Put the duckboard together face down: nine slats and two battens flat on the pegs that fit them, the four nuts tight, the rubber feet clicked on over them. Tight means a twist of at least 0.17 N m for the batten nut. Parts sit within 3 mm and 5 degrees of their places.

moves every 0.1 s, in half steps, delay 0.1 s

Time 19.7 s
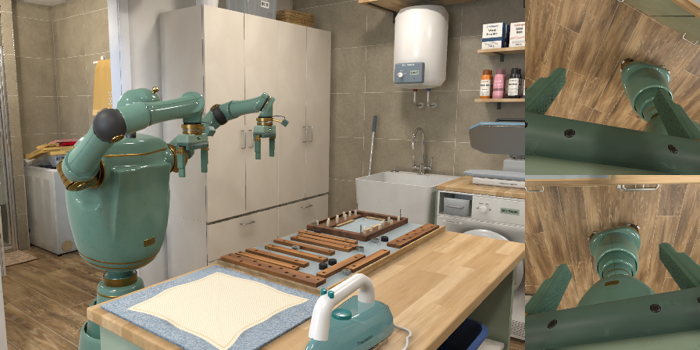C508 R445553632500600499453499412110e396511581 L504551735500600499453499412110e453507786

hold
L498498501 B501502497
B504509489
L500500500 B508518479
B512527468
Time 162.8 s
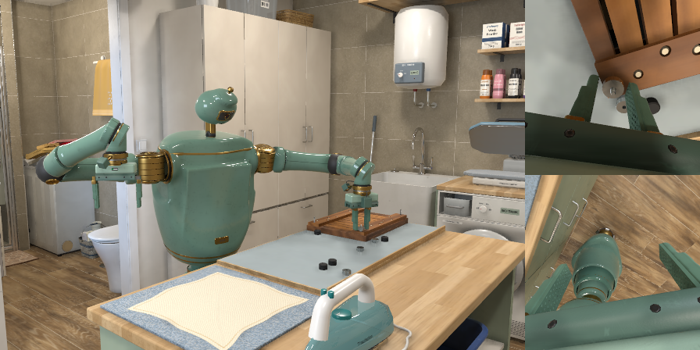C508 R394573598500600500400500491110e334547625 L590608671500600499595500532035e578558743

L486472437500416500500e505478437
L481490424500398500500e502478430
L481504422500394500500
L481518424500394500500
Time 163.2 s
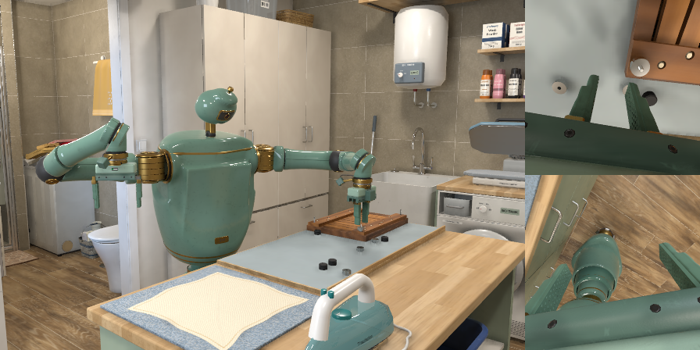C508 R394573598500600500400499491110e334547625 L587602660500600500566501575035e579553732

L481526424500396500500
L483532430500404500500
L485534440499416498500
L488534458499440498500
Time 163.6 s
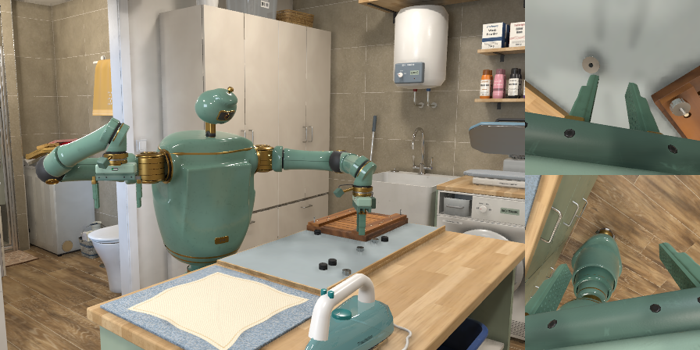C508 R394573598500600500400499491110e334547625 L584607644499600500497499600035e578553716

L492532475498464501500
L499518490498484501500
L499506498
hold
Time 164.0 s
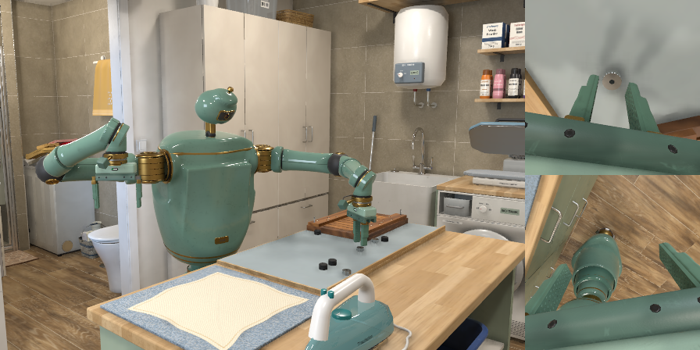C508 R394573598500600500400500491110e334547625 L582613637499600500466499594035e576555709

hold
L501510502
L501520502499502498500
L501524502
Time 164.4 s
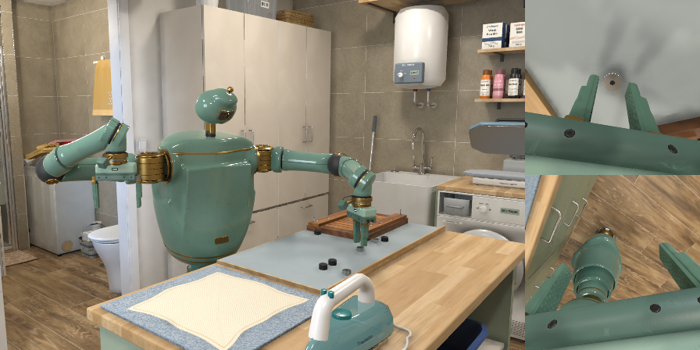C508 R394573598500600500400500491110e334547625 L582614637499600500466500594035e576555709

L500522500
L500514500
hold
L499500503
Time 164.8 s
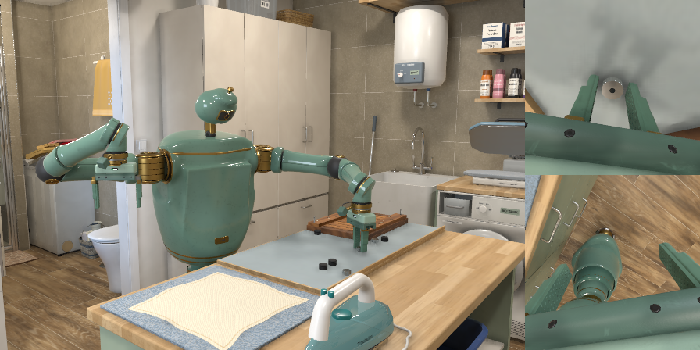C508 R394573598500600500400500491110e334547625 L582619637499600500467500594035e576557709

L499500503498500501465
hold
hold
hold
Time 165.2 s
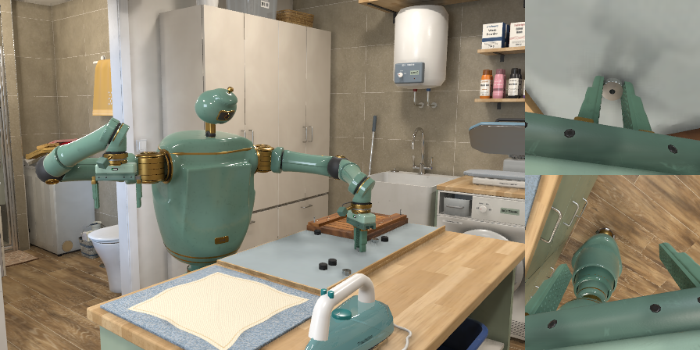C508 R394573598500600500400500491110e334547625 L582619637499600499467501594023e576558710

L500496500
L500484500
L500472500
L500464500
L498464501
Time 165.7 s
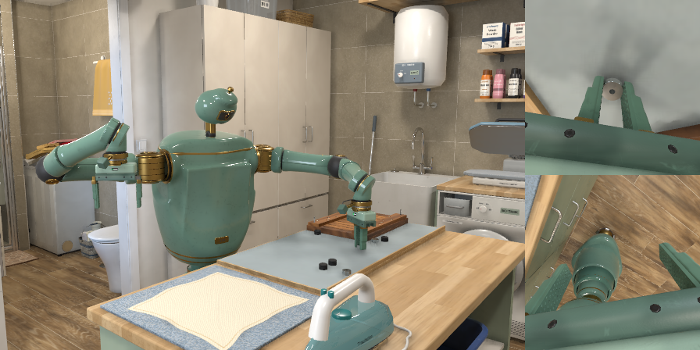C508 R394573598500600500400500491110e334547625 L582616637499600499467501594023e576556710

L498476501
hold
L501500502
hold
hold
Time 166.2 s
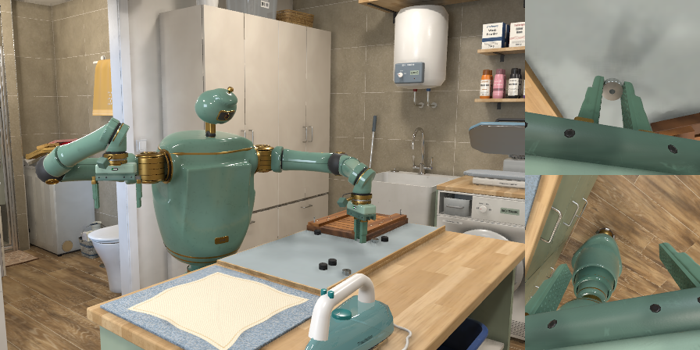C508 R394573598500600500400500491110e334547625 L582611637499600499467501594023e576554710

hold
L503480516500484500500
L507462535500466500500
L514456567500438500500e515460565
L518462593503412501500
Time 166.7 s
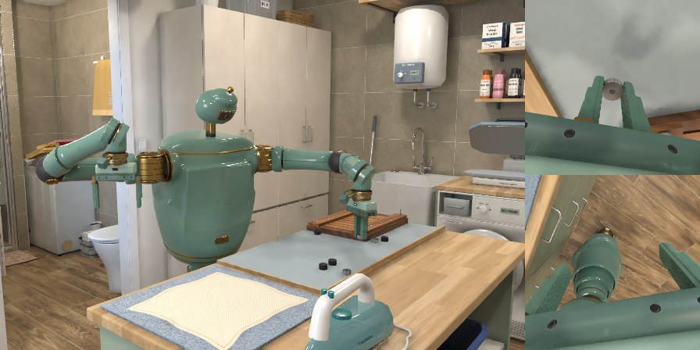C508 R394573598500600500400500491110e334547625 L583609639500600499460501591023e577552714

L520470607501398502500
L520478611501396502500
L520482613503396503500
L522486613503394503500
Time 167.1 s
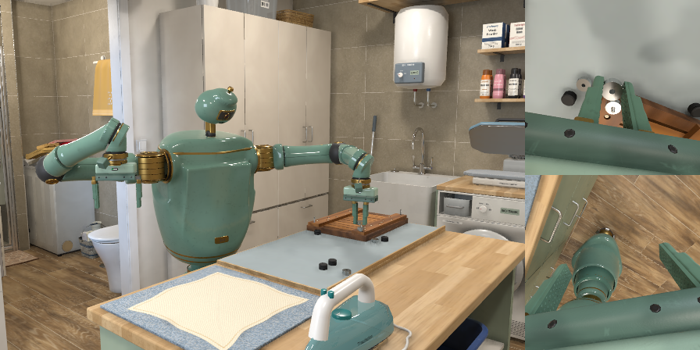C508 R394573598500600500400500491110e334547625 L587601661500600498409501541023e579545735

L521490611501394502500
L521492611501394502500
L520494611503396501500
L520494611503394501500
